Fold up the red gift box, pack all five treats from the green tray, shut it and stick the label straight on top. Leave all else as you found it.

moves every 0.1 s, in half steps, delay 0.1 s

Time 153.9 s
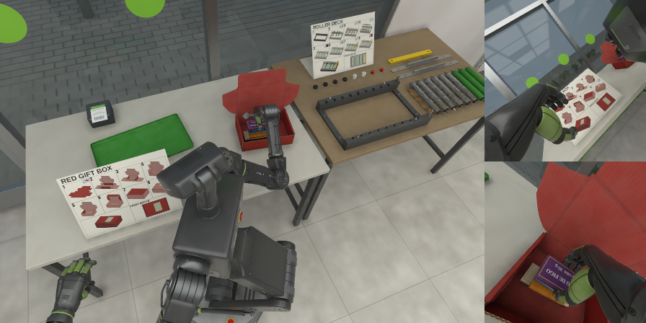C557 R527807512499600501479499598050t515513624i521577626m504578625r488578621l473574609e543793424 L387760316502579562497562421050t515486624i521421625m504420625r488420622l472418609e433785244

R496524500t500505500i500497500m500499500
R494504498t500499500i500501500m500501500r500501500l500501500
R496496498t500497500i500503500m500503500r500503500l500504500
R500494498t500495500i500505500m500505500r500506500l500506500
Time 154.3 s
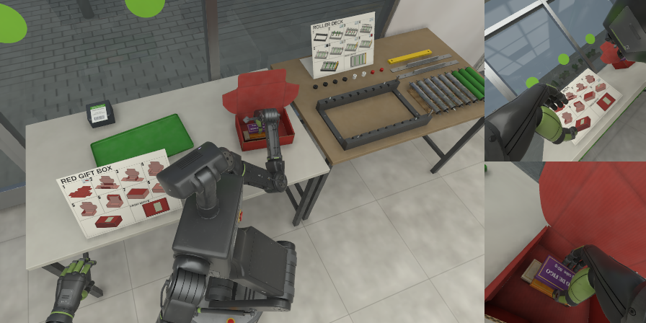C557 R527811512500600502479498598054t515510625i521579626m504579625r488579621l473575609e541796421 L387760316502579562497562421050t515486624i521421625m504420625r488420622l472418609e433785244

R504462498t500494500i500509500m500508500r500508500l500512501
R498428498t500497500i500506500m500506500
R460422492502490502500
R418436482504480502500t500498500i500503500m500504500r500504500l500505498e500492528
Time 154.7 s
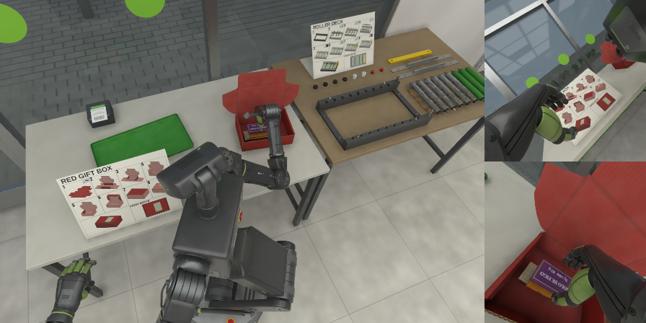C557 R527802512500600502478498598066t515506625i521587626m504586625r488586621l473587610e544792424 L387760316502579562497562421050t515486624i521421625m504420625r488420622l472418609e433785244

R390460474504472502500
R380478472504468502500t500497500i500504500m500504500r500505500l499506498
R380488472504466502500r500503500l499505498
R382492476506466504500t500497500i500504500m500503500r500504500l499506498
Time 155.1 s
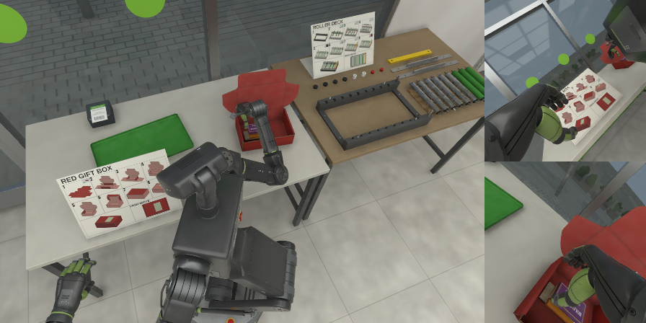C557 R504794507498600506458494591072t515503625i521590626m504590625r488591621l473591609e543792429 L387760316502579562497562421050t515486624i521421625m504420625r488420622l472418609e433785244

R382492478504468504500r500502500
R388490480504470504500m500502500
R430494486504480502500
R474498494
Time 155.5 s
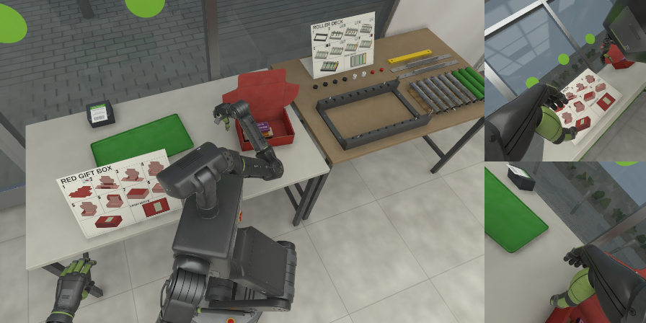C557 R480792502494599509438490578078t515501625i521593626m504593625r488594622l472595607e538794437 L387760316502579562497562421050t515486624i521421625m504420625r488420622l472418609e433785244

hold
hold
hold
hold
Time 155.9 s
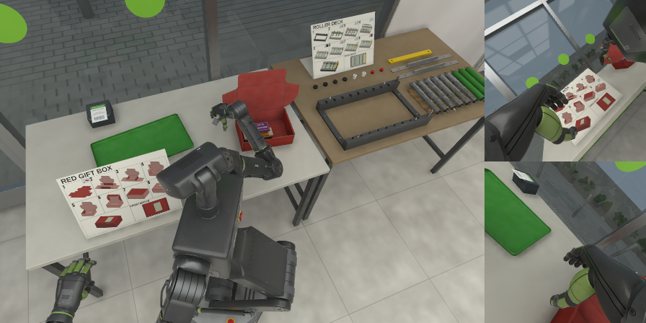C557 R479792502494599509438489578078t515501625i521593626m504593625r488594622l472595607e538794437 L387760316502579562497562421050t515486624i521421625m504420625r488420622l472418609e433785244

R498500502
R496500502
hold
hold
hold
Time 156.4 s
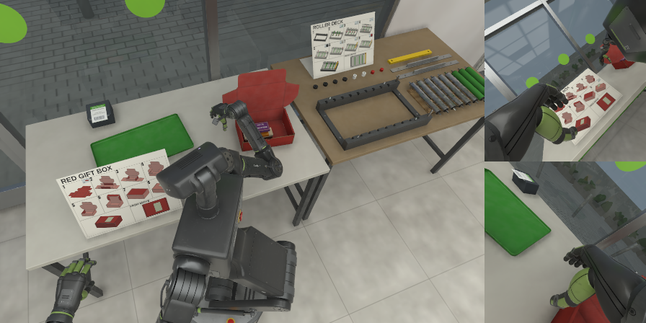C557 R479792502494599509438489578078t515501625i521593626m504593625r488594622l472595607e537794438 L387760316502579562497562421050t515486624i521421625m504420625r488420622l472418609e433785244

B499499497
B498498488
B496495474
B493493461
B490491450
